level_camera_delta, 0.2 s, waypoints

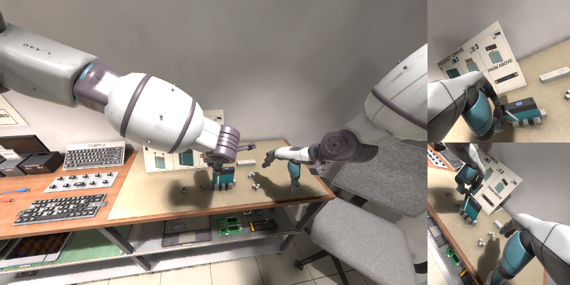R 258 445 367, 0 100 0, -48 0 88, 119, tips 21 -14 152, 30 130 154, 6 130 154. L -3 455 408, 0 100 0, 40 0 -92, 0, tips 24 -42 132, 27 -70 135, 9 -55 84. Camera 586, 0 61 79, 100 0 0

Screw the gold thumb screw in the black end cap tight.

R500500500500500500500t500500500i500500500m500500500 L500500502500557499500t502492497i501508497m500500497
